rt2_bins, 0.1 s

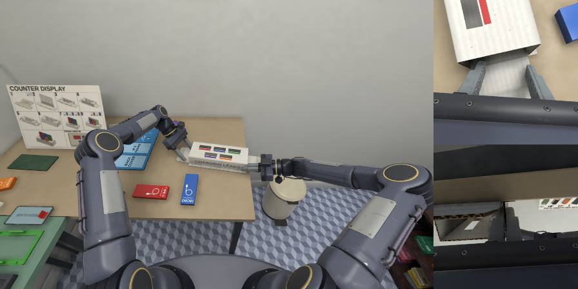R 511 -104 826, 14 96 -24, -99 14 -1, 2. L 591 157 818, -25 -52 -82, -90 43 0, 59. Base. Head 2 47. Camera 49 1 1467, 68 2 -73, 3 -100 0

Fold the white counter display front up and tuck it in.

0 128 128 128 128 128 128 255 128 128 128 128 128 128 117 128 128 128 128 128
